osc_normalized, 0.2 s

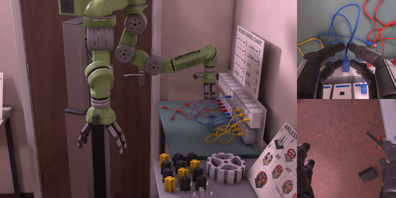R 297 -617 297, 0 0 -100, 100 7 0, 126, tips 18 -74 147, 18 74 147, -18 74 147, -18 -74 147. L 470 321 164, 4 1 -100, -31 95 0, 5, tips 18 10 146, 18 -10 146, -18 -14 147, -18 14 148. Base. Camera 847 -1629 918, -33 87 -37, 93 36 1

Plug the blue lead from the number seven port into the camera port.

[0.000, 0.000, 0.000, 0.000, 0.000, 0.000, -1.00, 0.000, 0.000, 0.000, 0.000, 0.000, 0.000, 0.000, 0.000, 0.000, 0.000, 0.000, 0.000, 0.159, -0.046, -0.007, 0.001, -0.017, 0.136, 0.93, 0.000, 0.000, 0.000, 0.000, 0.000, 0.000, 0.000, 0.007, 0.000, 0.000, -0.007, -0.006, 0.000, 0.000, 0.000]
